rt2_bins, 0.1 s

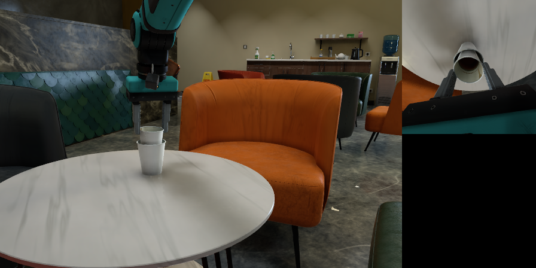R 1060 18 665, 18 0 -98, 0 100 0, 56. Camera 297 189 818, 91 -36 -21, -36 -93 1

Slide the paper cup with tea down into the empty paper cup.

0 128 128 126 128 128 128 129
